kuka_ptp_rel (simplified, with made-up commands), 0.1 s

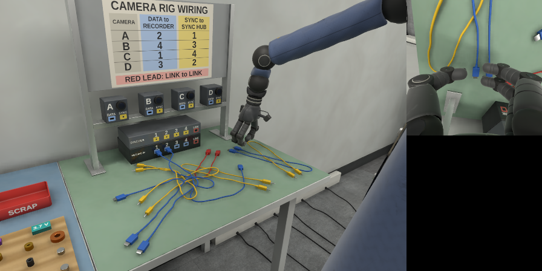R joints 102 46 -125 91 -55 5 30, 854 -373 840, 13 8 -99, -28 96 4, 28, tips 0 -25 159, 15 24 160, -15 25 160. Torso joints 705. Base. Camera 63 336 1296, 78 -50 -38, -53 -85 2

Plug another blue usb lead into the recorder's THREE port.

PTP_REL {A1 -0.74, A2 0.04, A3 0.01, A4 -0.18, A5 0.48, A6 -0.43, A7 -0.20}
